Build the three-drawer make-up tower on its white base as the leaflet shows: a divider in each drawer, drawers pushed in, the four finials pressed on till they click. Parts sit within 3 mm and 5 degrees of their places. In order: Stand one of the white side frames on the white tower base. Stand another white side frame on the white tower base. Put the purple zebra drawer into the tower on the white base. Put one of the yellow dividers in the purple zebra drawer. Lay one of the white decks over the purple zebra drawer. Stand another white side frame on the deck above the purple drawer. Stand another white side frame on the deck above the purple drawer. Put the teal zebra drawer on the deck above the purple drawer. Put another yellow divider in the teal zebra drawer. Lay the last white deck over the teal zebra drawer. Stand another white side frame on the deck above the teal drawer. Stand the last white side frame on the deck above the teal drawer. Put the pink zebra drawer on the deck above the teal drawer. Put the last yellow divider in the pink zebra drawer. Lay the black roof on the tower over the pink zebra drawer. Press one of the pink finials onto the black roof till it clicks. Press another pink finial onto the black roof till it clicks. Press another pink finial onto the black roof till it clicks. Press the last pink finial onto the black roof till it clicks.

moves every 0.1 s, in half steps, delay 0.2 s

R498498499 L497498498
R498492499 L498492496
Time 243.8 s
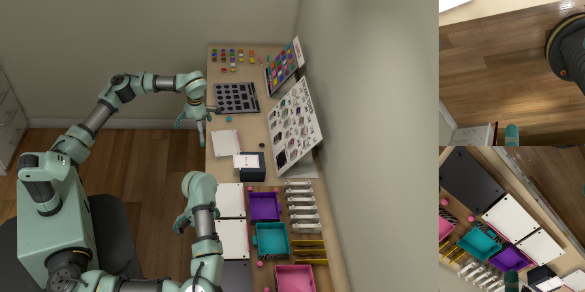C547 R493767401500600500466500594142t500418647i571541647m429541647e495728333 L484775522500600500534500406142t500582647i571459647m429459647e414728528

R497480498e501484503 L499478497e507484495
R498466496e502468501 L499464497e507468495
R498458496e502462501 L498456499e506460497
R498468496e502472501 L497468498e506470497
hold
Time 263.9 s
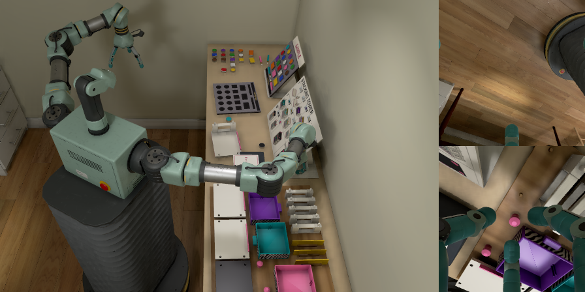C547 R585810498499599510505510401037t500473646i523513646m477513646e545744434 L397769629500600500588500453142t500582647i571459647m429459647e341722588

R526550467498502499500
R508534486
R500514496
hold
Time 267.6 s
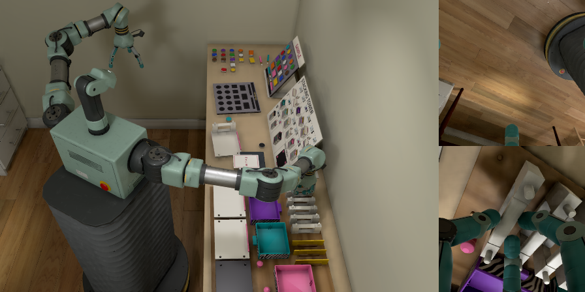C547 R594826486500600509504508400022t500478647i513508647m483510647e545749433 L397769629500600500588500453142t500582647i571459647m429459647e341722588

R484412512t500530480i474480474m523482478
R476434521t500531480i474479475m522481479
R470458529t500530481i473480474
R471480527i473479473m521480479e503488515
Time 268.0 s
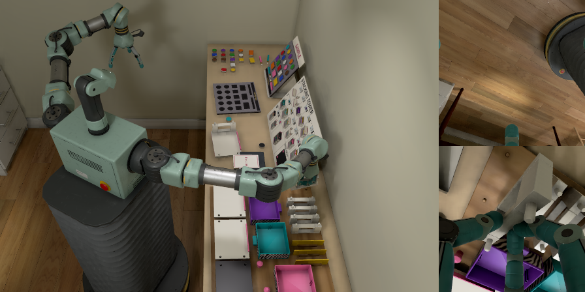C547 R593812487501600509504509400008t500482645i506507643m496507642e545745431 L397769629500600500588500453142t500582647i571459647m429459647e341722588

R479490516
R490494506m520479479
hold
hold
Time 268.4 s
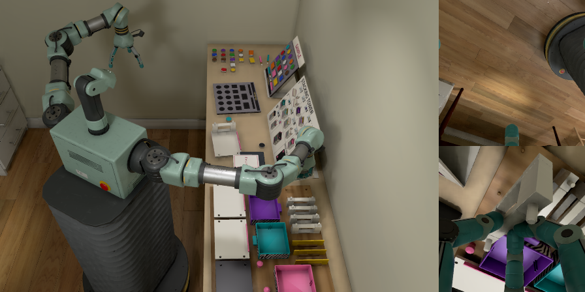C547 R589807492501600508504508400008t500482645i505508643m495507642e545743431 L397769629500600500588500453142t500582647i571459647m429459647e341722588

R491478504t500529482i473478472m519478480
R480460514501500503500
R459452532498498508500
R436462551495494513500
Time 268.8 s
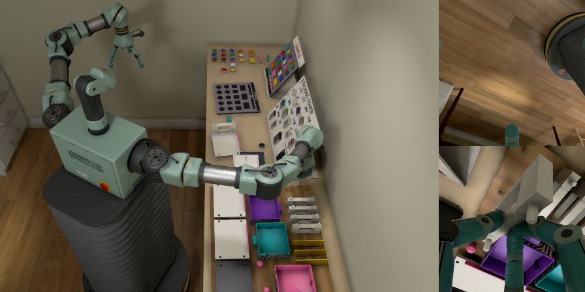C547 R589806492500600508504508400008t500482645i505508643m495507642e545743431 L397769629500600500588500453142t500582647i571459647m429459647e341722588

R416474567493492517500i474477472m519478481
R405484577493492517500
R399492580494494519500m518478481
R398498582494494519500
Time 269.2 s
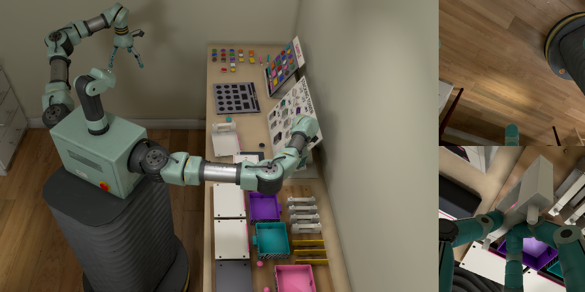C547 R579800500494600506506507400008t500482645i505507643m495506642e546740436 L397769629500600500588500453142t500582647i571459647m429459647e341722588

R397504579492492518500t501530482i474477471m517478482
R399508580492492518500e500492588
R399512580492492518500e498500589
R399512580492492518500t501530481i475477471m516477483e494504591
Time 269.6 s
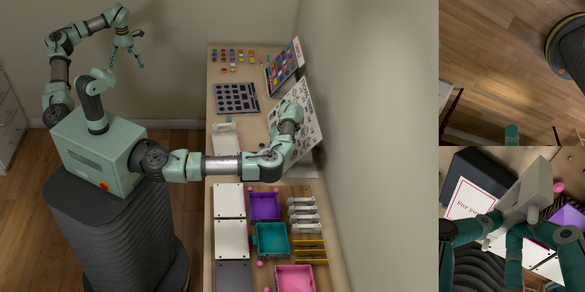C547 R562799514483598501510503401008t500481645i504507643m494506643e547739447 L397769629500600500588500453142t500582647i571459647m429459647e341722588

R399512580492492518500e490508598
R399514580492492518500e485514602
R400514581494494519500e481518602
R402516578495494518500m515478483
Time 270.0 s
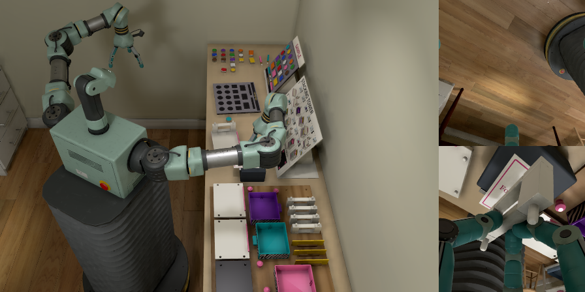C547 R544802528472596494515499401007t500481645i504507642m494506643e546739462 L397769629500600500588500453142t500582647i571459647m429459647e341722588

R414526566494494515500
R430538554495494513500
R455552534t501531481i477476472m515478484
R474562517t501531480i475481475m518476481
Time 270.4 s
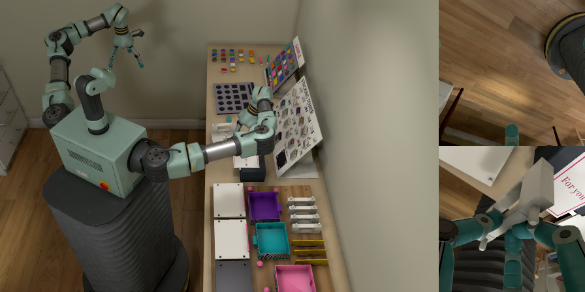C547 R527806542462592489519496402007t500481645i503507642m493505643e542742478 L397769629500600500588500453142t500582647i571459647m429459647e341722588

R491564504t501530481i480481478m521477478
R497558498t500526484m534485469
R499538497t500514492i497495501m537492470
Rt500510495i504499510m532496476
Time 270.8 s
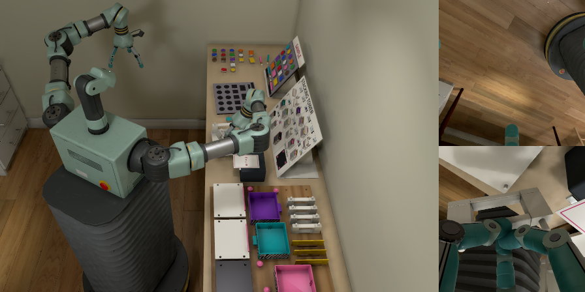C547 R520816547459590486521495402006t500497638i485495626m487494644e540749485 L397769630500600500588500453142t500582647i571459647m429459647e341722588

Rt500487511i525511526m501512506
Rt500492511i524510524m502509505
Rt500493510i523510522m504508503
Rt500499504i519509515m508502498
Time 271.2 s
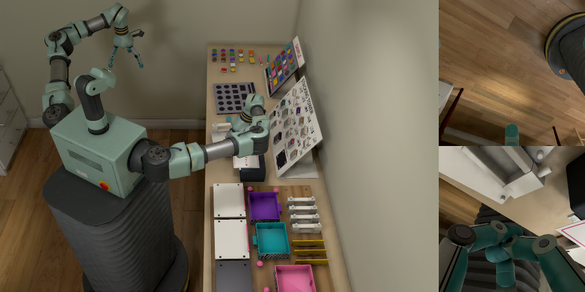C547 R520821547459590487521495402007t500503636i481492625m491495643e540752486 L397769629500600500588500453142t500582647i571459647m429459647e341722588

Rt500506498i510504508m511495494
R500498496m510493495
Rt500521487i494493494m528482478
Rt500531477i484487481m537476462
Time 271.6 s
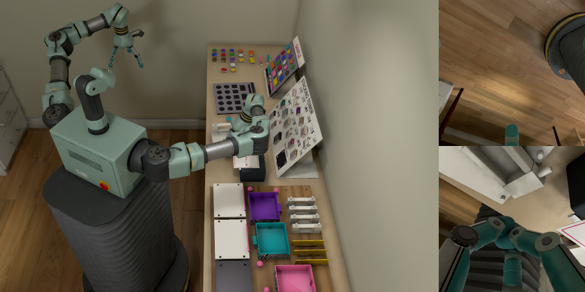C547 R520821547459590487521495402003t500495647i488496636m491507648e540752485 L397769629500600500588500453142t500582647i571459647m429459647e341722588

R499498497t500529478i485488483m534477465
Rt500521485i497494496m524479477
Rt500512492i510502510m507482490
Rt500498501i523511521m485496510
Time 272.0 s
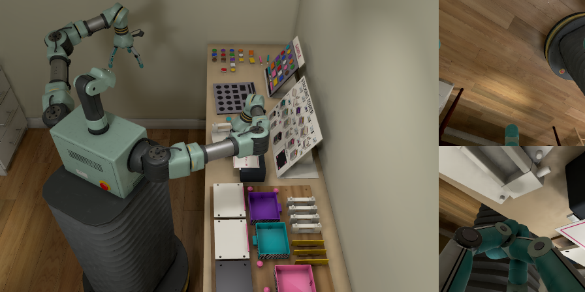C547 R521821547459590487521495402011t500502643i476490625m509509640e540752485 L397769629500600500588500453142t500582647i571459647m429459647e341722588

Rt500489506i529516525m478501515
Ri527516522
hold
hold
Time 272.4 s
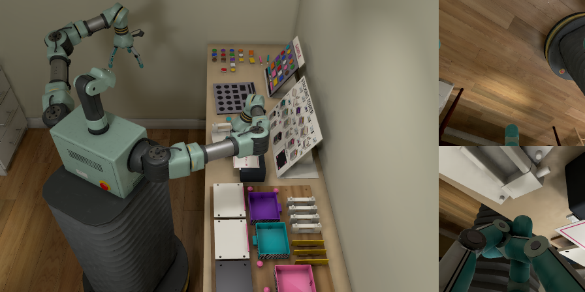C547 R521821547459590487521495402008t500501644i482488630m513504637e540752485 L397769629500600500588500453142t500582647i571459647m429459647e341722588

Rt500502499
hold
hold
hold
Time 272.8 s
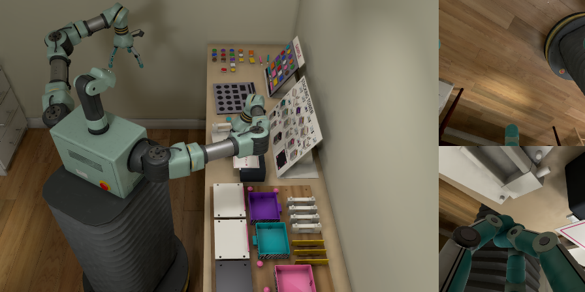C547 R521821547459590487521495402001t500494648i488494637m499507647e540752485 L397769629500600500588500453142t500582647i571459647m429459647e341722588

hold
Rt500511494i506501504m510489492
Rt500515492i502499501m514486489
Rt500516490i500498499m516485486
Rt500518489i499497498m517484485
Rt500518489i498496498m517484485
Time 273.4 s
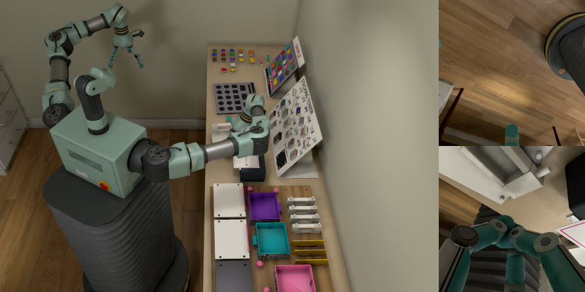C547 R521821547459590487521495402001t500494647i488495636m499507646e540752485 L397769629500600500588500453142t500582647i571459647m429459647e341722588

Rt500524484i492492492m523479477
Rt500523485i493493493m522480478
Rt500516490i502498501m513484487
Rt500506497i514506511m496491500
Rt500495502i524512518m483498508
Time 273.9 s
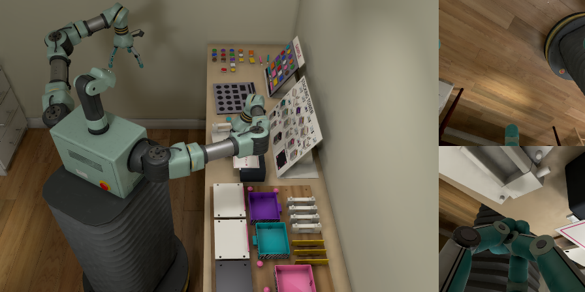C547 R521821547459590487521495402007t500499645i481491630m510506640e540752485 L397769629500600500588500453142t500582647i571459647m429459647e341722588

hold
hold
Rm491496504
hold
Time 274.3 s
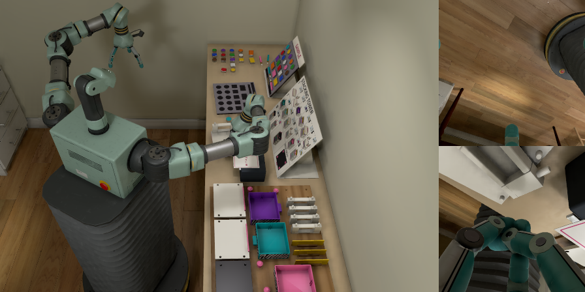C547 R521821547459590487521495402003t500495647i487492635m505506643e540752485 L397769629500600500588500453142t500582647i571459647m429459647e341722588

hold
hold
Rt500505497i513506509m500494498
Rt500520488i497496497m519484483
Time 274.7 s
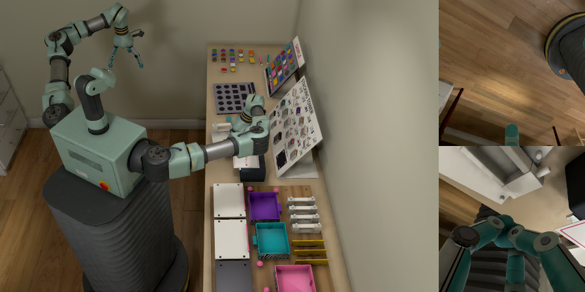C547 R521821547459590487521495402002t500493648i489495637m498507647e540752485 L397769629500600500588500453142t500582647i571459647m429459647e341722588

Rt500524485i493494493m523481479
Rt500526483i490492490m526480475
Rt500523484i494494493m521480478
Rt500515490i504500503m509485490
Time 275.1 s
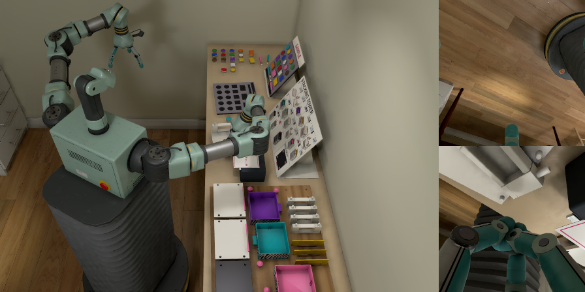C547 R521821547459590487521495402003t500497646i484494633m504506643e540752485 L397769629500600500588500453142t500582647i571459647m429459647e341722588

Rt500507496i513505512m497490501
Rt500494503i524513519m482498510
hold
Rm483498508
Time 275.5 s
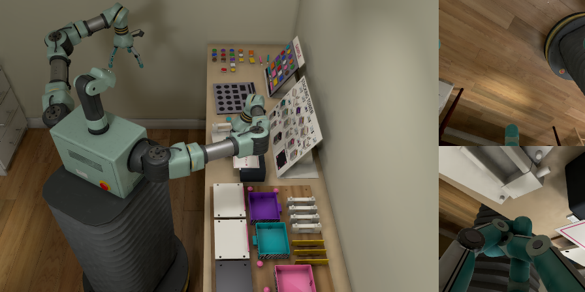C547 R521821547459590487521495402009t500502644i481488629m514504638e540752485 L397769629500600500588500453142t500582647i571459647m429459647e341722588

hold
Rm494496502
hold
hold
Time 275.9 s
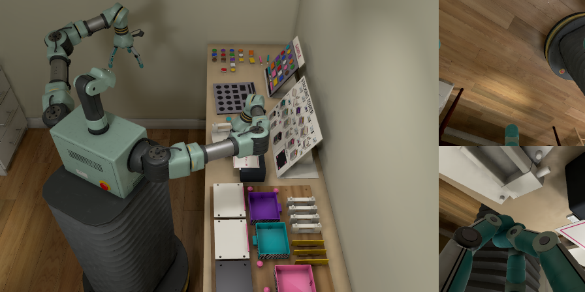C547 R521821547459590487521495402001t500494648i489494636m500506646e540752485 L397769629500600500588500453142t500582647i571459647m429459647e341722588

hold
Rt500518490i499498499m517485486
Rt500521487i495495496m521483482
Rt500521487
Rt500517489i500497499m515484486
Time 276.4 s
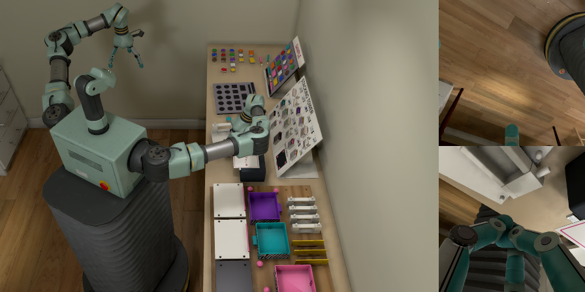C547 R521821547459590487521495402001t500493648i488495636m498506647e540752485 L397769629500600500588500453142t500582647i571459647m429459647e341722588

Rt500516491
Rt500515491i503499501m510485489
Rt500502499i516507511m495493501
Rt500498500i519509513m490496503
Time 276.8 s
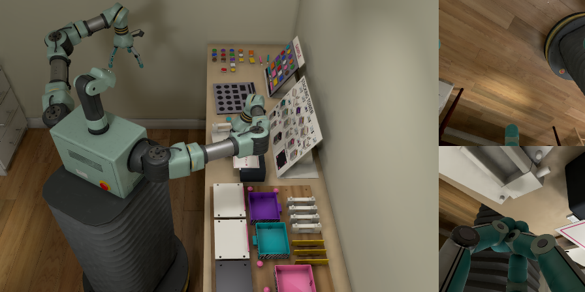C547 R521821547459590487521495402003t500497646i484493633m505506643e540752485 L397769629500600500588500453142t500582647i571459647m429459647e341722588

Rm490496504
hold
Rt500502499
Ri515508511
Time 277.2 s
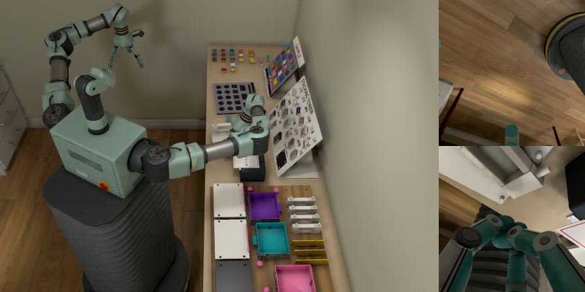C547 R521821547459590487521495402001t500494648i488494636m502507645e540752485 L397769629500600500588500453142t500582647i571459647m429459647e341722588

hold
Rt500504497i513506509m500494498
Rt500516490i500498500m515485487
Rt500521487i495495496m521482482
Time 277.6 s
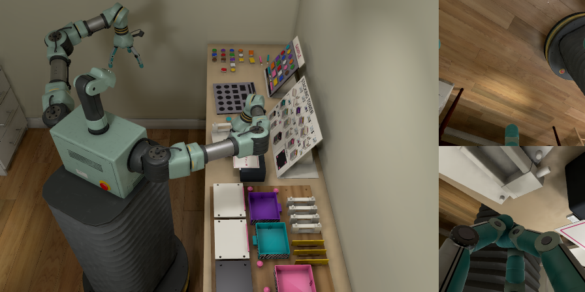C547 R521821547459590487521495402002t500493648i489496637m497507647e540752485 L397769629500600500588500453142t500582647i571459647m429459647e341722588

Rt500528480i488491487m529478471
Rt500528480i489491487m527478471
Rt500520487i498496498m516482483
Ri505501505m506485491
Rt500501500i518509517m490494506
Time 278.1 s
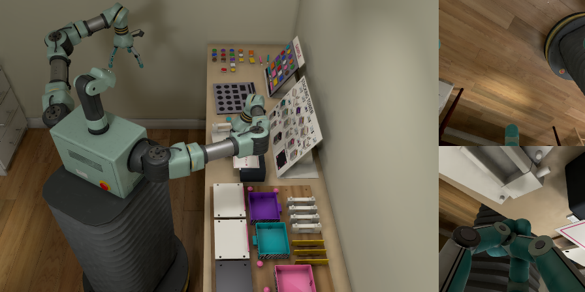C547 R521821547459590487521495402011t500501643i478489626m514504636e540752485 L397769629500600500588500453142t500582647i571459647m429459647e341722588

Rt500492504i525515520m481499511
Rt500492504m481499511
hold
hold
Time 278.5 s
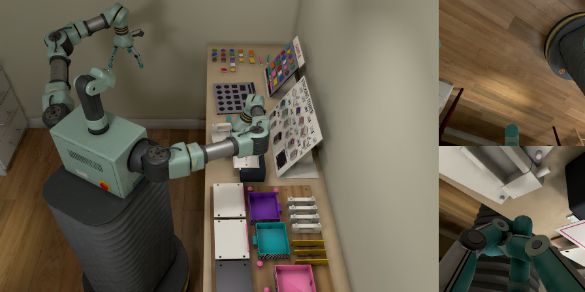C547 R521821547459590487521495402008t500501644i482488630m513504638e540752485 L397769629500600500588500453142t500582647i571459647m429459647e341722588

Ri515509511
hold
hold
hold
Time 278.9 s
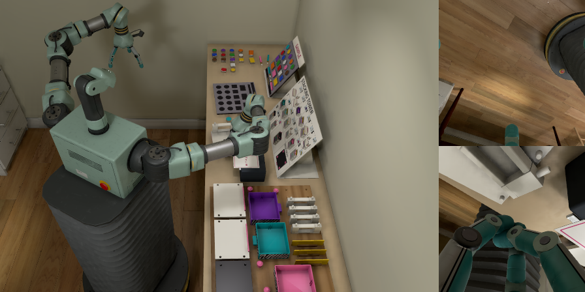C547 R521821547459590487521495402001t500494648i489494636m501507646e540752485 L397769629500600500588500453142t500582647i571459647m429459647e341722588

Rt500515492i502499502m513487489
Rt500519489i498497498m518484485
Rt500519489i498497498m518484485
Rt500516490i500498500m514486487
Ri501498501
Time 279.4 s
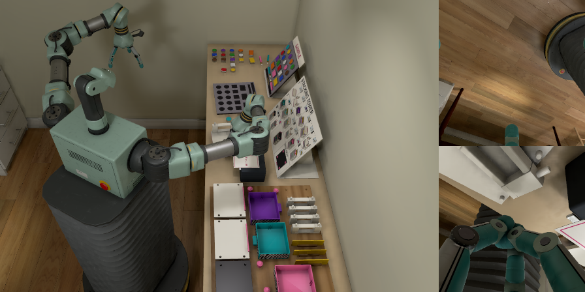C547 R521821547459590487521495402001t500494647i487495636m500506646e540752485 L397769629500600500588500453142t500582647i571459647m429459647e341722588

Rt500516490i501498500m513485487
Rt500518489i498496498m516483485
hold
Ri499497498
Rt500510495i508502506m505488494
Rt500504498i514506510m500496499
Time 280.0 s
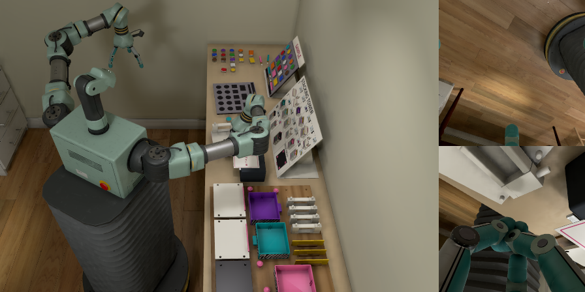C547 R521821547459590487521495402003t500497646i484493634m505506644e540752485 L397769629500600500588500453142t500582647i571459647m429459647e341722588

R499478497t500492503i524512515m489503505
R500452500t500457508i554530520m459520511
R503438502501506498500t500431502i575542514m431535503
R509442505501516494500t500432495i572541503m433534495
